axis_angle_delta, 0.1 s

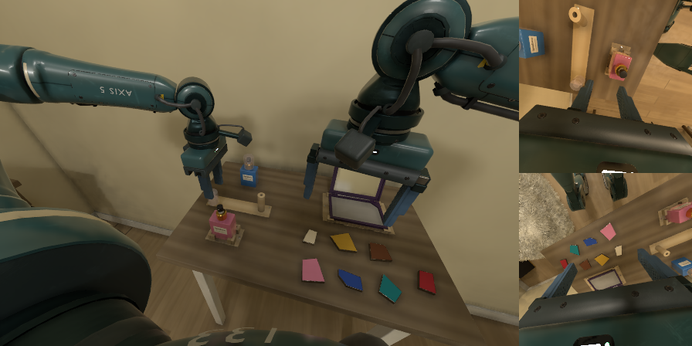R 352 15 1016, 0 0 -100, 0 100 0, 110. L 356 299 929, 1 -1 -100, -97 -23 0, 44. Base. Camera 106 41 1229, 71 37 -60, 47 -88 0

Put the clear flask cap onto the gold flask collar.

right position: 0.0 0.0 0.0
left position: 1.7 2.2 -0.5; rotation: 0.57 0.23 0.79 0.4; gripper: 4.6
base: 0.0 0.0 0.0
